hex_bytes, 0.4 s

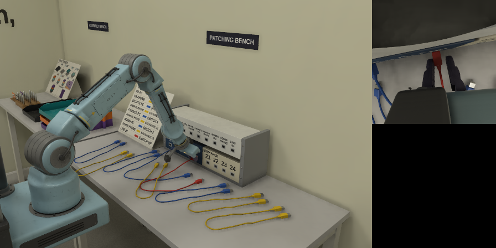R 25 651 1393, 43 83 36, 65 -1 -76, 22. Base. Camera 1446, 0 33 94, 100 0 0

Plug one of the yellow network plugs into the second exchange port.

76E95E6577DF7F8842B1D800800800
